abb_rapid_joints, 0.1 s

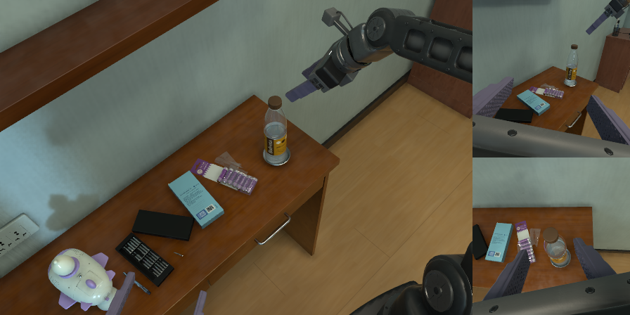R joints 34 -4 18 107 6 40 140, 552 -332 1083, 59 16 -79, 26 -96 0, 66. L joints -31 -46 -48 147 27 38 76, 383 165 1094, 60 -75 -29, -80 -57 -19, 110. Torso joints 518. Camera 118 169 1755, 47 -32 -82, -66 -75 -9
T_ROB_R: MoveAbsJ [34.0,-4.4,18.3,106.8,5.8,40.4,139.8], vmax, fine, tool0;
T_ROB_R: g_MoveTo 66.3;
T_ROB_L: MoveAbsJ [-31.5,-46.2,-47.8,146.7,26.7,37.6,75.6], vmax, fine, tool0;
T_ROB_L: g_MoveTo 110.0;
Set_torso [518.1];

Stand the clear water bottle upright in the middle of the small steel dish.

Stop;
